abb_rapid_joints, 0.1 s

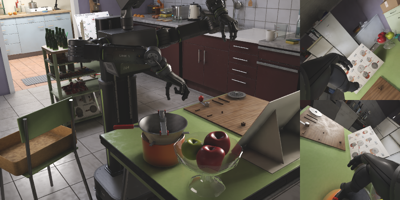R joints 106 38 -105 94 102 -50 -2, 560 -78 208, 0 -5 -100, 56 83 -4, 46, tips 12 10 104, 20 69 105, 5 69 105, -8 34 55, -18 33 50. L joints 115 67 -81 113 80 -73 39, 522 258 399, 25 -5 -97, -95 17 -26, 42, tips 12 -12 104, 20 -66 105, 5 -67 105, -8 -34 55, -18 -33 50. Torso joints 650. Camera 1502 -818 671, -78 51 -37, 56 83 -4
T_ROB_R: MoveAbsJ [105.9,37.9,-104.8,94.3,102.1,-49.5,-2.4], vmax, fine, tool0;
T_ROB_R: g_MoveTo 46.2;
T_ROB_R: Set_thumb [12.2,10.0,104.4];
T_ROB_R: Set_index [20.2,68.9,105.0];
T_ROB_R: Set_middle [4.9,68.6,104.8];
T_ROB_R: Set_ring [-8.2,34.1,55.1];
T_ROB_R: Set_little [-17.9,33.0,50.3];
T_ROB_L: MoveAbsJ [114.9,67.0,-81.5,112.7,80.0,-73.2,38.8], vmax, fine, tool0;
T_ROB_L: g_MoveTo 41.8;
T_ROB_L: Set_thumb [12.5,-12.0,104.4];
T_ROB_L: Set_index [20.3,-66.3,104.9];
T_ROB_L: Set_middle [5.4,-66.5,105.1];
T_ROB_L: Set_ring [-8.4,-33.8,55.1];
T_ROB_L: Set_little [-18.2,-32.6,50.1];
Set_torso [649.6];

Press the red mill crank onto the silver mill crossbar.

T_ROB_R: MoveAbsJ [104.5,32.1,-104.6,98.4,99.1,-46.5,2.7], vmax, fine, tool0;
T_ROB_R: Set_thumb [12.1,10.2,104.4];
T_ROB_R: Set_index [20.3,68.7,105.0];
T_ROB_R: Set_middle [4.8,68.4,104.8];
T_ROB_R: Set_ring [-8.2,34.1,54.8];
T_ROB_R: Set_little [-17.7,33.1,50.3];
T_ROB_L: MoveAbsJ [114.9,67.1,-81.5,112.7,80.0,-73.2,38.9], vmax, fine, tool0;
T_ROB_L: g_MoveTo 41.9;
T_ROB_L: Set_middle [5.4,-66.4,105.1];
T_ROB_L: Set_ring [-8.3,-33.6,54.4];
T_ROB_L: Set_little [-18.0,-32.6,50.1];
